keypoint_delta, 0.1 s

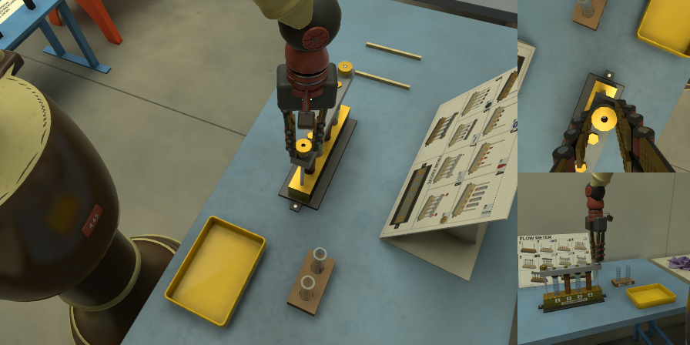R 44 629 443, 0 100 0, -100 0 3, 29. Camera 1668, -6 86 52, 100 7 0

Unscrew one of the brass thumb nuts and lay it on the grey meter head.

R503486507492499498508499503
